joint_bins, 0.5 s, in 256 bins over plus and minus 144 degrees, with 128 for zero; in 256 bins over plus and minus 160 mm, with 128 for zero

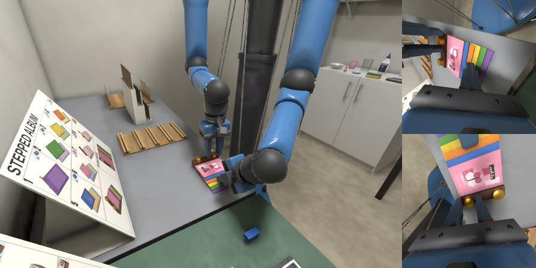R joints -43 -3 98 0 -95 171, 325 18 42, 0 0 -100, 79 -61 0, 32. L joints 2 11 66 37 -101 -32, 409 96 22, -34 -61 -72, 36 62 -70, 0. Torso joints 732. Base. Camera 858 277 458, -75 -44 -50, -52 86 2

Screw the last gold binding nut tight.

128 128 130 128 126 128 86 128 127 131 128 126 129 0 128 128 128 128
